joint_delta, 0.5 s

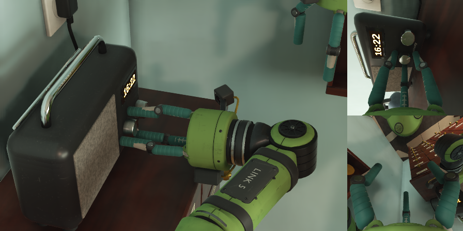R joints 102 38 -48 134 -45 115 -70, 246 -146 1265, 0 0 -100, 0 100 0, 102. L joints 72 12 -95 124 -14 -110 -145, 503 -29 1169, 99 -5 -11, -11 -58 -81, 39. Torso joints 827. Camera 259 592 1696, 23 -76 -60, -96 -28 0

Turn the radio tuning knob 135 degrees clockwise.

L487521501557482508529500
